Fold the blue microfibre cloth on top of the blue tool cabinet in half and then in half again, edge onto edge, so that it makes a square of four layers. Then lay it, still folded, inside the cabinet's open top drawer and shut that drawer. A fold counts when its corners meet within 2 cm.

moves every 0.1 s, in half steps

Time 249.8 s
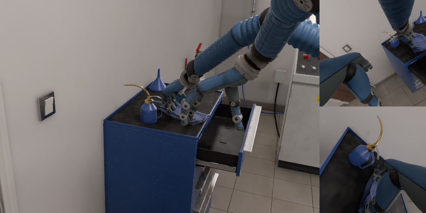C521 R526663647526593526430500571101t526511698i537638700m507638700r478639693e597534545 L548621532500600500594500467154t526517696i537333698m507332700r478331694e577500422

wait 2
R502498496
R504500497
R503502499t500501500
R504504500
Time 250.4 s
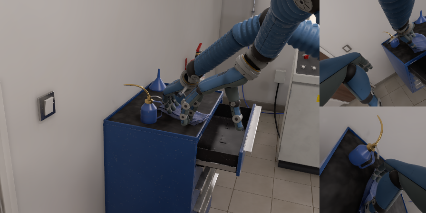C521 R526663647526593526430500571101t526511698i537638700m507638700r478639693e597534545 L548621532500600500594500467154t526517696i537333698m507332700r478331694e576500422

R504504500
hold
hold
Rt501501501
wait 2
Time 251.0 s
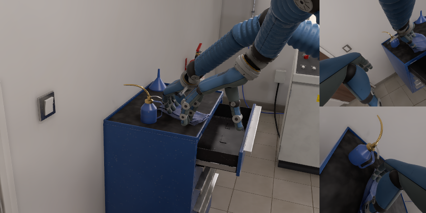C521 R526663648526593527430499571100t526512698i537638700m507638700r478639693e597534545 L548621532500600500594500467154t526517696i537333698m507332700r478331694e576500423

hold
Rt501495500i500505500m500505500r500505500
R506504496t501486499i500515500m500513500r500513500
R510504493500498500500t501484499i500517500
R511502492t501485499i501515499
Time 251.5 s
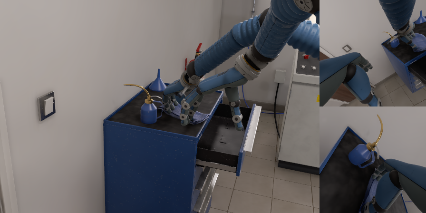C521 R527663648526593527430499571120t526502698i536647700m507649700r478650694e597534545 L548621532500600500594500467154t526517696i537333698m507332700r478331694e576500423

R511502492500496500500t501489499i501511499
R511502492499496497500i501507499
R512502493t501499500i501503500r500497500
R512502493500496500500t500511501i500493501m500497500r500496500
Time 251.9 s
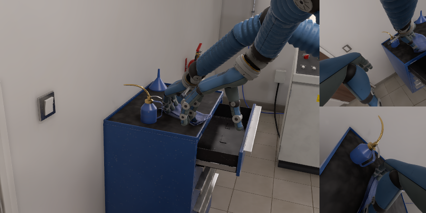C521 R528663647526593527428500570133t527495698i537657699m507651700r478651693e597533545 L548621532500600500594500467154t526517696i537333698m507332700r478331694e576500423

R512502493500496500500t500522502i500486502m500494500
Rt501530502i500481502m500492500
Rt502521501m500493500r500497500
Rt502507500i500494500r500494500
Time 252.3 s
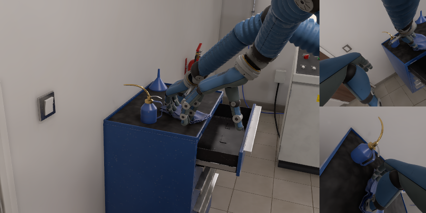C521 R529663646525593528427499568095t526521700i536641701m507643700r478647693e598532544 L548621532500600500594500467154t526517696i537333698m507332700r478331694e576500422

Rt501497499i500498499m500496500r500492500
Rt501495499i501498499m500496500r500492500
Rt501495499
R508502493503500504500t501495500i501499500m500499500r500498500
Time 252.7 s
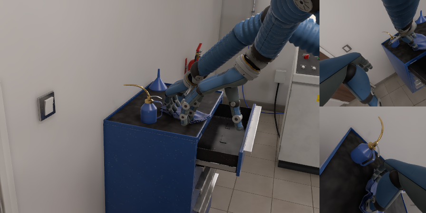C521 R529663647525593528427499568095t525518699i536640700m507638700r478638693e598532544 L548621532500600500594500467154t526517696i537333698m507332700r478331694e576500423

R510498489508500506500t501493500i501500500m500502500r500503500
R511496485511500510500t501491500i500501500m500504500r500505500
R513496482510500507500
R516500479506500505500t502493500
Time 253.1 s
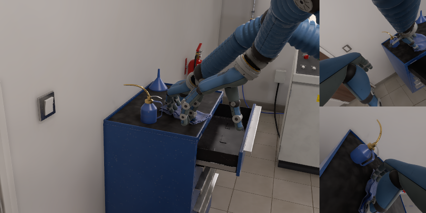C521 R529662645520593532427493568104t524511698i537641700m507641700r478642693e596533536 L548621532500600500594500467154t526517696i537333698m507332700r478331694e576500422

R519504478
R519506478t503495499
R520506476t504496499
R521506474t503501500m500499500r500495500
